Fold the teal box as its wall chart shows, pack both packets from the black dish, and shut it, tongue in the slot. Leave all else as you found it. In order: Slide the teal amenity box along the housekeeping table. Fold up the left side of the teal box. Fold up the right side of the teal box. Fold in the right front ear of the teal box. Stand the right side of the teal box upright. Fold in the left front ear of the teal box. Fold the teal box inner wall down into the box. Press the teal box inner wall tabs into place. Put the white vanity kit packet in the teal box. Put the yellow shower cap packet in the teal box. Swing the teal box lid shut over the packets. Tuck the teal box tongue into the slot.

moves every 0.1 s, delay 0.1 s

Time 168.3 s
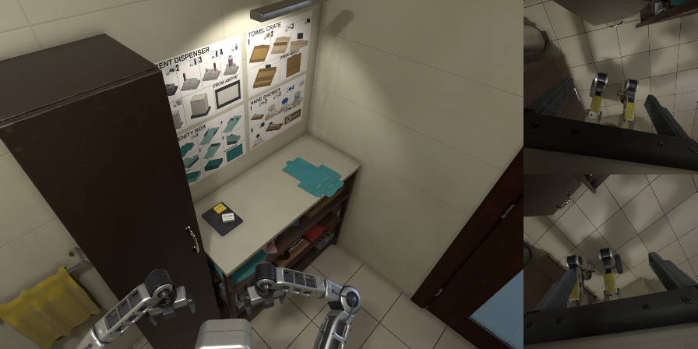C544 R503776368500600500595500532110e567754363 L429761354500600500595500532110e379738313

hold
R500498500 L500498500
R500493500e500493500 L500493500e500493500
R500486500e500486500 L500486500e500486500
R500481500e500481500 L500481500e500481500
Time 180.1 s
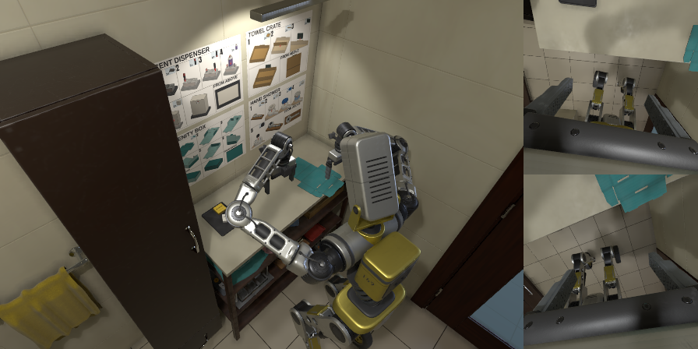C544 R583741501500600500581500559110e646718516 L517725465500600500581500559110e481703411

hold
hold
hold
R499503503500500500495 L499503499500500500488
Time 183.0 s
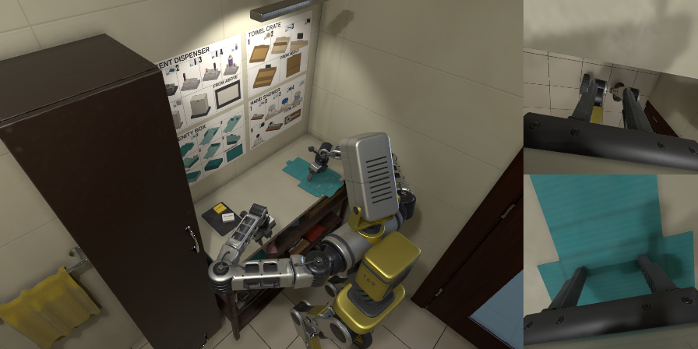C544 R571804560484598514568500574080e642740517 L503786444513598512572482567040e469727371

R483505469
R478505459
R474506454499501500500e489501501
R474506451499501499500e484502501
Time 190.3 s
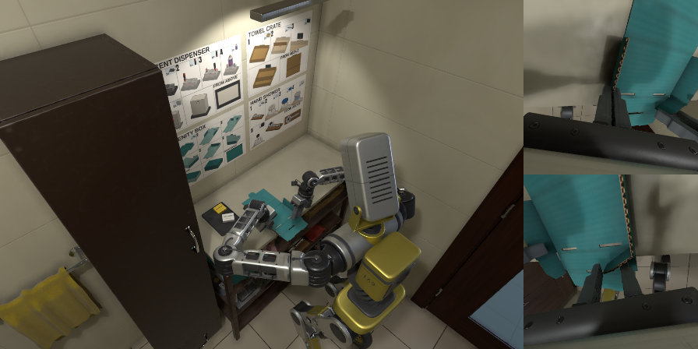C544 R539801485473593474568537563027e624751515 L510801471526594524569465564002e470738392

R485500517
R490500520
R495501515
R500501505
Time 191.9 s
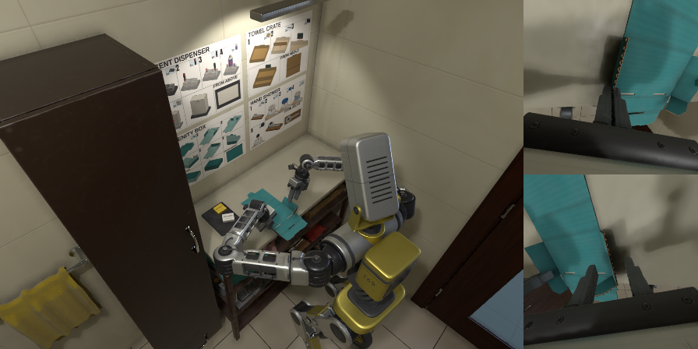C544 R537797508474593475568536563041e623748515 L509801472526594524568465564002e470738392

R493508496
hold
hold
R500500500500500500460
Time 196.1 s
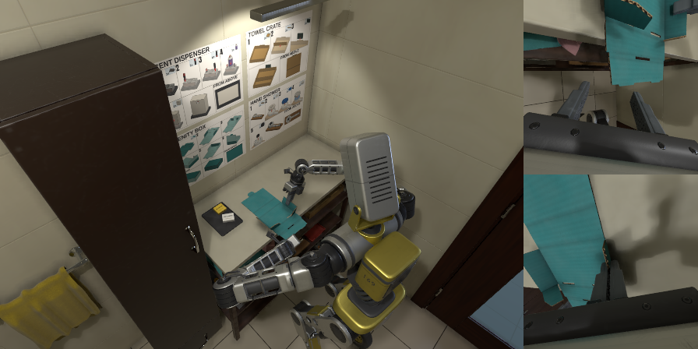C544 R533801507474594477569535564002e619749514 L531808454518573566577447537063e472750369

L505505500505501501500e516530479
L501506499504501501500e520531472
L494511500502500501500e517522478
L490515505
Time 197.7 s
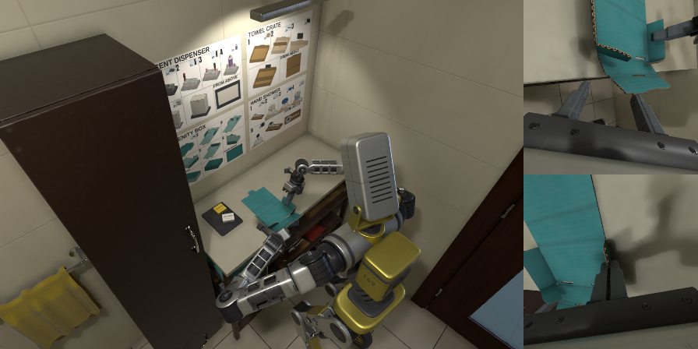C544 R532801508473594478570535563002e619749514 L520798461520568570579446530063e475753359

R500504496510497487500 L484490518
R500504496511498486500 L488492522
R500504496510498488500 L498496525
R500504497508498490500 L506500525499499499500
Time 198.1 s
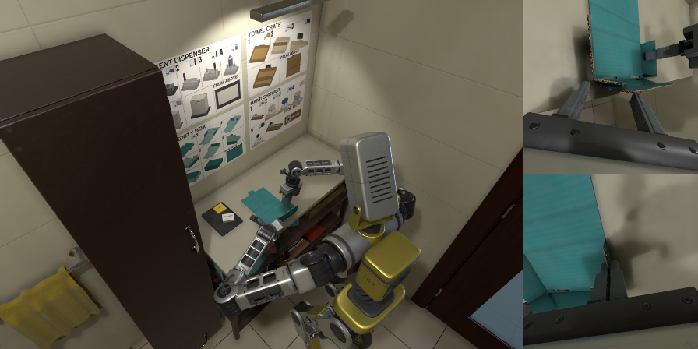C544 R532801507489599491573514566002e610745513 L514793469520568570579446530063e473751365

R500504496504498494500 L505506521491499494500
L499513516482498489500
L496520511475497487500
L499519508472498487500
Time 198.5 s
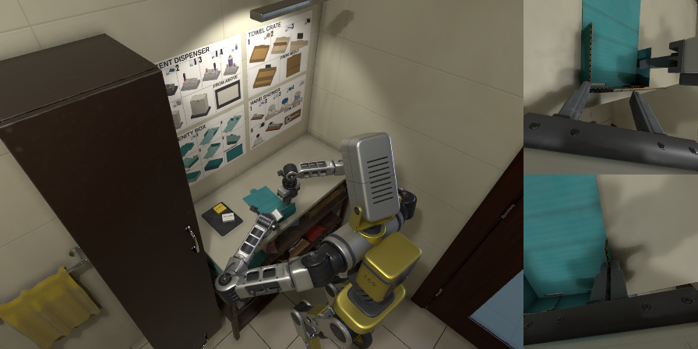C544 R532801507499600500575501566002e604743512 L515793476523576561574446539063e473753377

L503512501471499488500
L506512498472499489500
L505509498482500493500
hold
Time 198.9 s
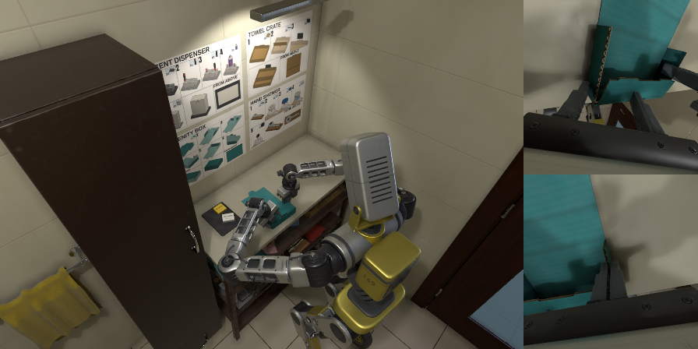C544 R532801507499600499574501567002e604743512 L515798478538589527564454562063e474752394

hold
R500504497499499500528 L502504499499500500500
hold
hold
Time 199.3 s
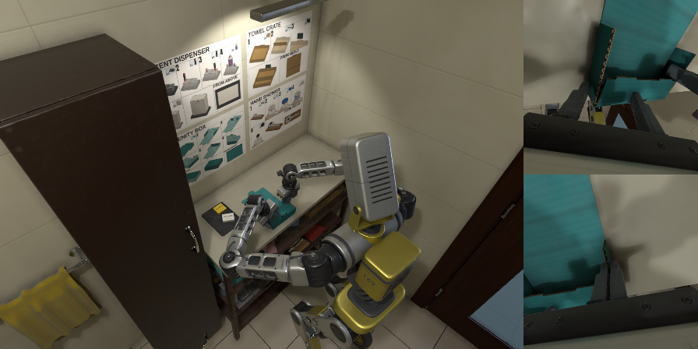C544 R532801507499600499574501568013e604743512 L516798478540589522563456564063e475752396

hold
R498496499499502501500
R496480500498513502500
R496465499495526504513
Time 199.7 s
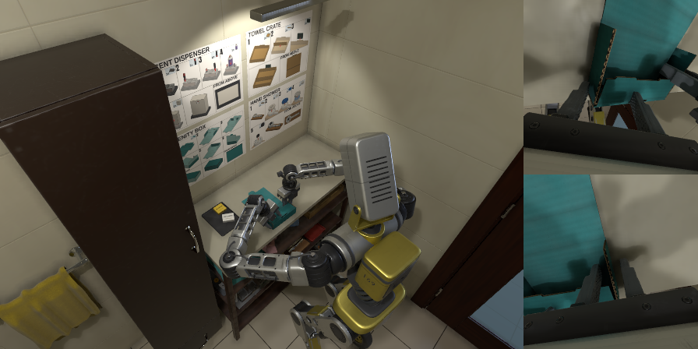C544 R532802507499600499574502568029e605743512 L516798478540589522563456564063e475752396

R507474487491537505500
R518493474488544505500
R516503471486546504500e531511507
R508504476485547502500
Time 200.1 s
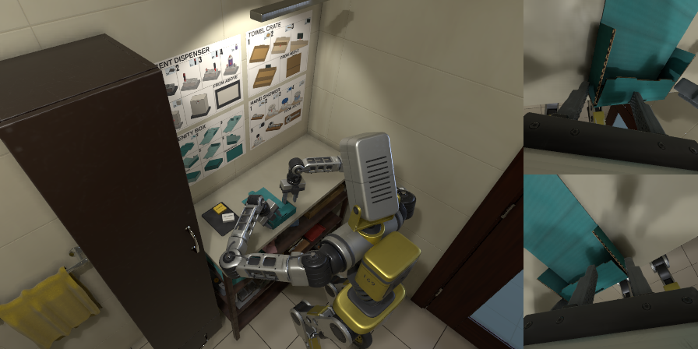C544 R535792501489599490597513520042e613742515 L516798478540589522563456564063e475752396

R502503481484547499500
R499503486484545497500 L501503498
R494507494485539495500
R492510502487531493500
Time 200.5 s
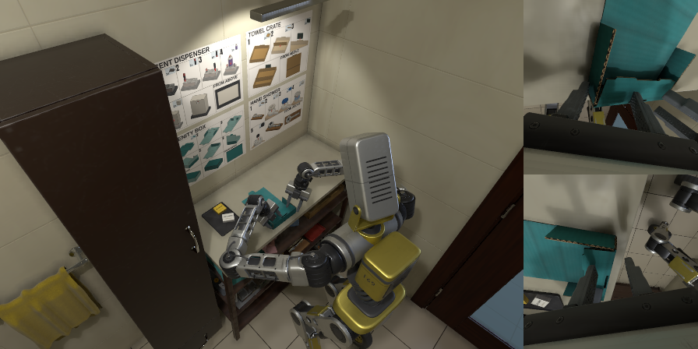C544 R537793492477595479586509449042e620747515 L516798478540589522563456564063e475753396

R494511503491517493500
R499512501495505495494 L500501499
R502512499497501497500 L499498498502500502500
R503513498498500498495 L498494496504501504500
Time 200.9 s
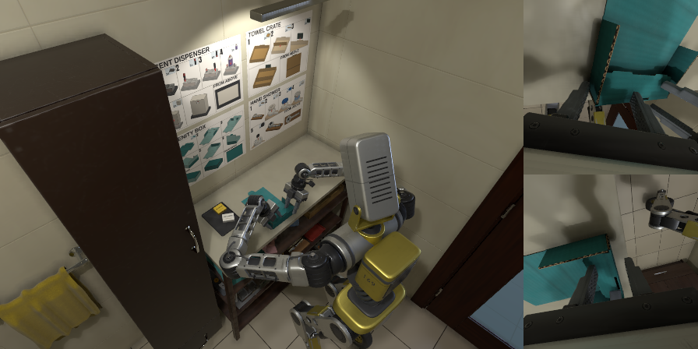C544 R534797493478594473567494426035e618749514 L516799477540589522563456564063e475753396

R503514497500499499500 L498491493504501507500
R504515497501499500500 L499492492504500508500
R503511498503499502500 L500496495502500505500
R502508499504499503490 L501501499
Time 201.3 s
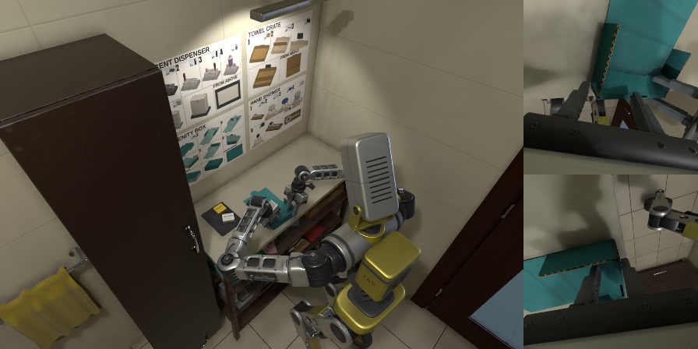C544 R535801492478593472567493426032e619751514 L515796475532591527567458561063e473751392

R501505500503499502490
R501504500501499500490 L501501500500500500500
R501504500500499499490
R501504500500500499490 L500502500
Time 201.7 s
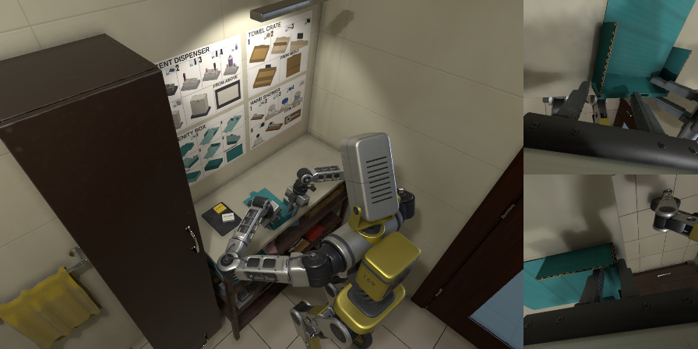C544 R535802491475594476567499426021e620752514 L516796474531591527568459561063e473751392

R501503501500500500490 L499507501
R501503501501499500490 L499511500
R501502501500499499491 L500511501
R501502500500500498492 L499510501
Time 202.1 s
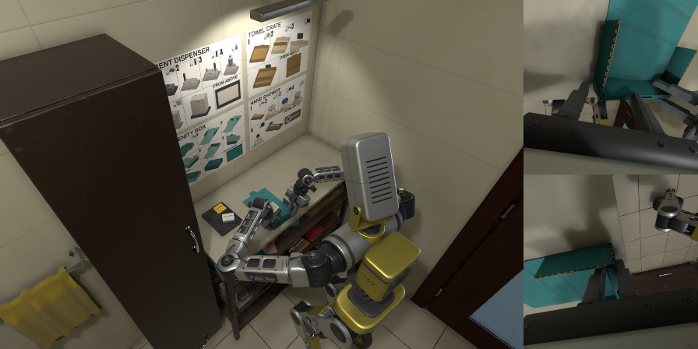C544 R535802492473594477567501426017e621752514 L516798474531591527568459561063e473751392

R501502500500500499492 L499510501
R501502500499499499492
hold
hold
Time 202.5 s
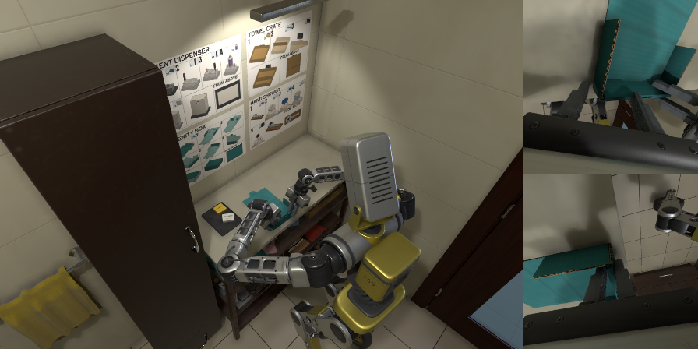C544 R535802491474594478567501426014e621752514 L516798474532590529568457560063e473752391

R500499501 L499501500
R500497501 L499493500
L500492500
R500499500500500499494
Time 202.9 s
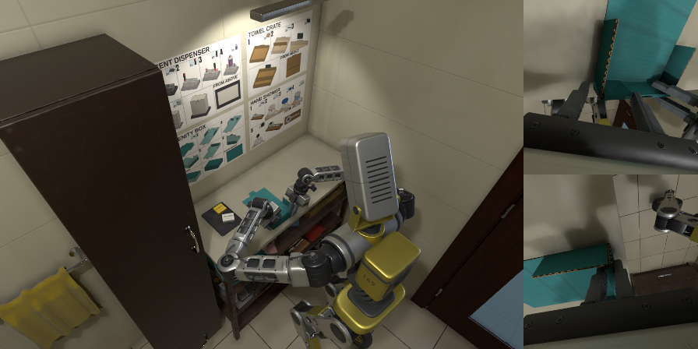C544 R535801492474594477567500426011e621752514 L516796475531591528568458561063e473751392

R500500500500500500495
R500500500500500500495
hold
hold
hold
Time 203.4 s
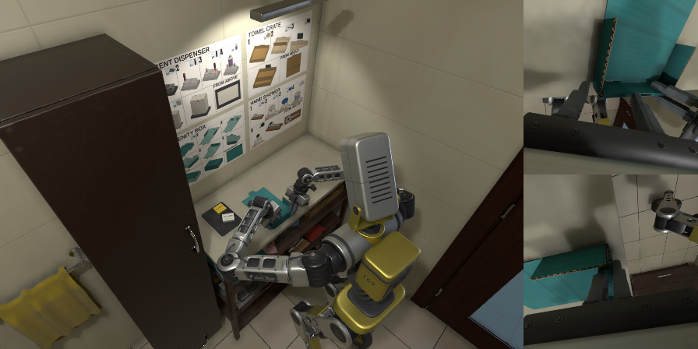C544 R535801492475594477567500426008e621751514 L516796474531591527568459561063e473751392

hold
R500502500 L501506499
R500504500 L503512499
L502513499
L501512499
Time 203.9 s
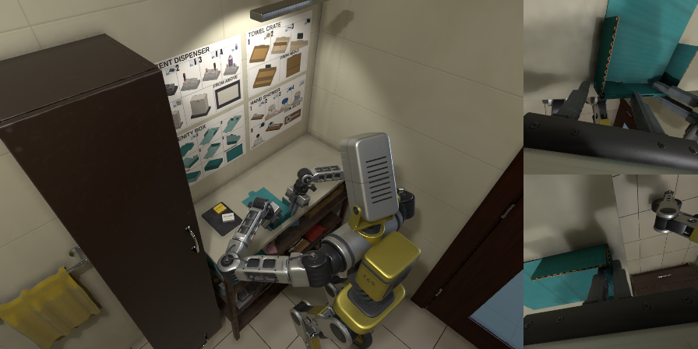C544 R535802492474594477567500426008e621752514 L516798474531591528568459561062e473752392

L501513499
hold
hold
R499502499500500500509
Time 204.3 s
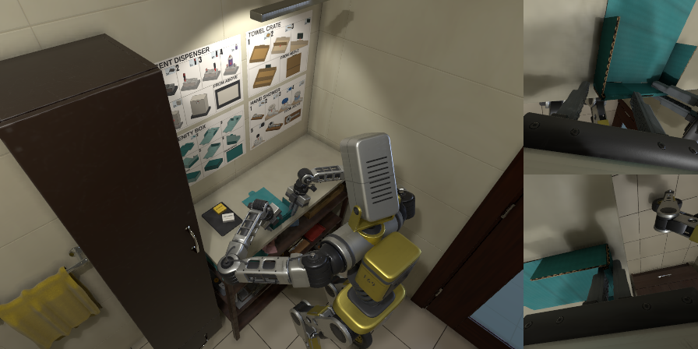C544 R536802492474594477567500426008e621752514 L516798474532590530567456560063e473752391

hold
R499501500500500500509
hold
hold
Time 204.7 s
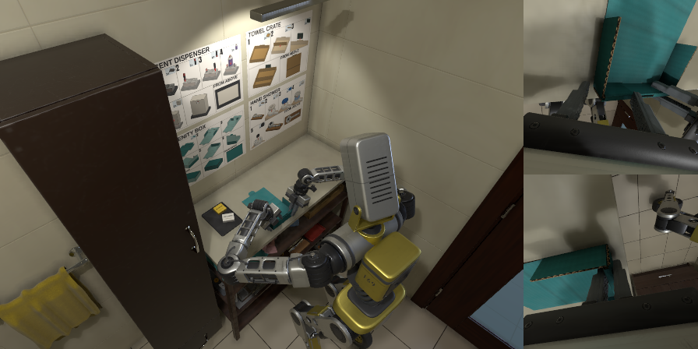C544 R536802492474594477567500426009e621752514 L516798475532590530567456560063e473752391

R500500500500500500515
R500500500500500500512
hold
hold
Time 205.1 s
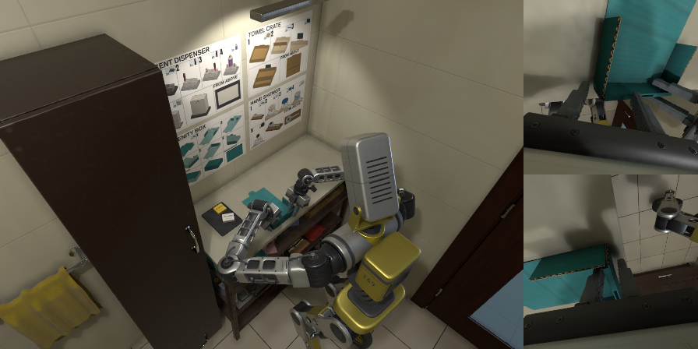C544 R536802491474594477567501426021e621752514 L516798475532590530567456560063e473752391

R503486504 L499501497
R508460511 L494484493
R512456514505494500500 L480476497496493505500e495481501
R512478513514483501500 L463485506494482509500
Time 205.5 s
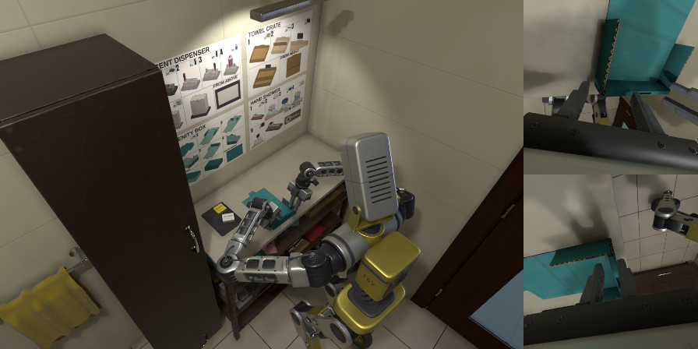C544 R538791495474594478568502426021e623748515 L514794473530591528567459562063e473751390

R511498512519475502500 L453497513492475512500
R510503512521473503500 L451500515492472513500
R511502512522473503500 L452498515492472514500
R510501511522473502500 L452498514492472514500
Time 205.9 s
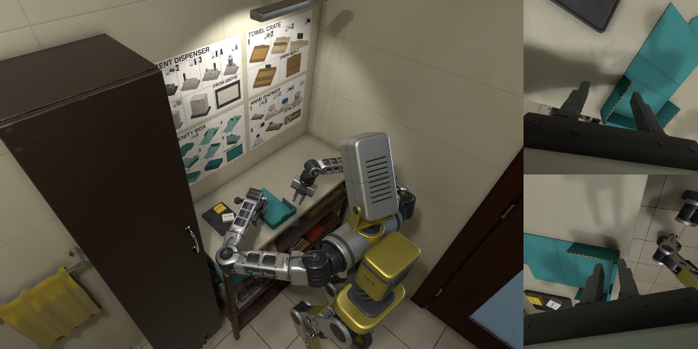C544 R543789500475597497589521460021e626742517 L494792478503597523544478587063e472744395

R509501512521474502500 L452499514493472513500
R509501512521474503500 L451500514493472513500
R509500511521473503500 L451499513493472514500
R508500510521473502500 L452498513492472514500
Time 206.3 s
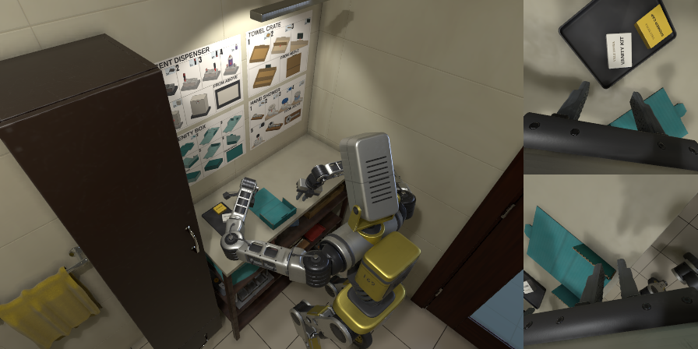C544 R547789505468593518595531507021e632740518 L472791485477597507506494600063e475740407

R508499510522474502500 L464497509494479511500
R508499510522474503500 L484498504498490505500
R508498509521474503505 L496500500500498502504
R508498508521474503500
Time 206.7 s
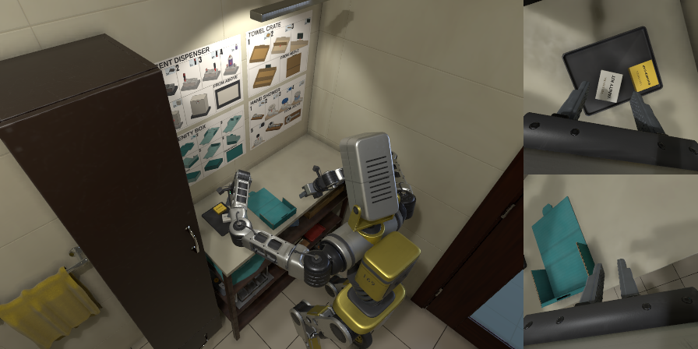C544 R551788510454583532581524554023e642739517 L460790488465594493480500598063e482738419

R506499506516479502497
R503500503507490501500 L500500501500500500497
R500500501502498500500
hold
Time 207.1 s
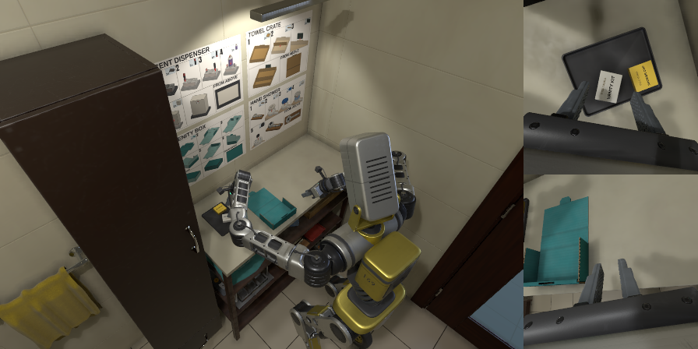C544 R553788512444575535565514575023e652738515 L460790488464593493481500598064e482738419

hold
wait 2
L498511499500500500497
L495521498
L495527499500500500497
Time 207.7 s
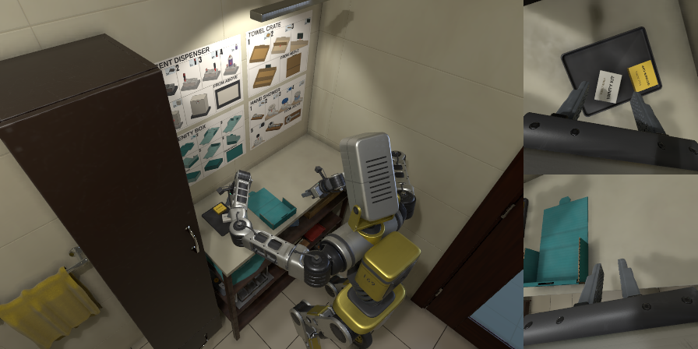C544 R553788512444575535565513575023e651738516 L460792488464593493481500598061e482738419

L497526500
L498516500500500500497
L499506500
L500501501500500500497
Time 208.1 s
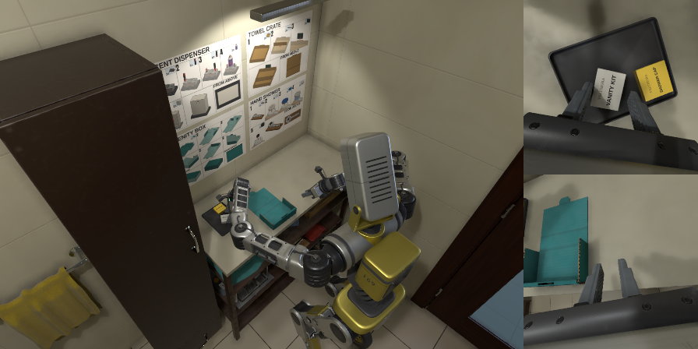C544 R553788512444575535565513575023e651738515 L458802487465593493481500598055e483743420

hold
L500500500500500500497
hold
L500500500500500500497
